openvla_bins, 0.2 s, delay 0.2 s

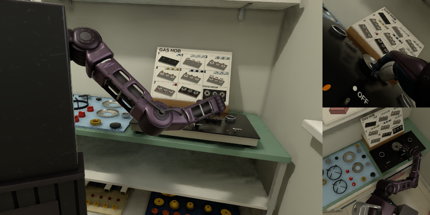R 169 35 957, -8 67 74, -6 -74 67, 0, tips 13 35 104, 20 44 105, 5 44 105, -9 36 47, -18 35 43. Base. Camera 417, 6 -94 -33

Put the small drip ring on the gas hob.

128 129 128 128 128 128 1 128 128 128 128 128 128 128 128 128 128 128 128 128 128 128 128 128 128
